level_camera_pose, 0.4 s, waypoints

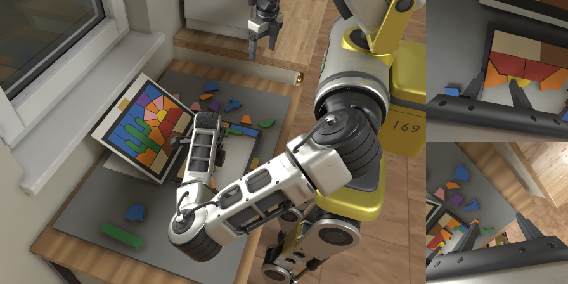R 165 638 966, 0 100 0, 76 0 65, 81. L -11 794 574, 0 100 0, 34 0 94, 56. Base. Camera 839, 0 75 66, 100 0 0
R541660492500600500576500565081 L497698393500600500534500594056 B500500500

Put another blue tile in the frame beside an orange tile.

L491692388501600501536499593056 B499500500
